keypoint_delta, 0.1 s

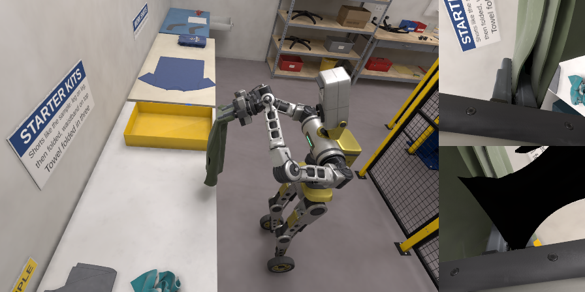R 95 661 945, -88 40 -25, -47 -82 33, 6. L 74 623 830, -88 48 -3, 46 82 -34, 4. Base. Camera 2010, 7 68 73, 99 -11 0

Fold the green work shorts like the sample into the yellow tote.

R498481506510516498511524491 L504496500513518499505511497 B500500500
